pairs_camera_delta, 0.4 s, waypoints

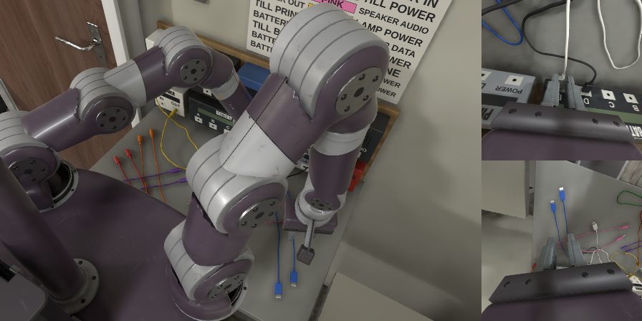R 125 156 772, -5 51 86, -100 -9 -1, 25. L 44 -34 1104, 12 34 93, -88 -40 26, 16. Base. Camera 896, 6 -63 -78

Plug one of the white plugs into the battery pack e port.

R: position x=+0 y=+0 z=+0 rotation rx=+0.0 ry=+0.0 rz=+0.0 | L: position x=+6 y=-7 z=+7 rotation rx=+0.3 ry=+0.3 rz=-0.2 grip=-16 | base forward=+0 left=+0 turn_left=+0.0
